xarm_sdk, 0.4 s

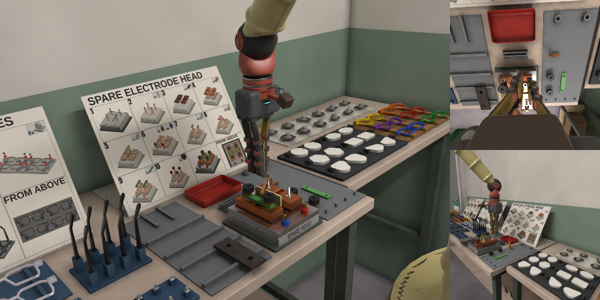R 646 90 932, -1 0 -100, 43 -90 0, 8. Base. Camera -192 401 1342, 89 -25 -38, -29 -96 -5
arm.set_servo_cartesian([646.3, 90.1, 932.1, -179.8, 0.3, 25.4])
arm.set_gripper_position(48)
base.move(0.0, 0.0, 0.0)

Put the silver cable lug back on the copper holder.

arm.set_servo_cartesian([647.0, 90.0, 921.7, -179.8, 0.4, 26.9])
arm.set_gripper_position(2)
base.move(0.1, 0.0, 0.0)
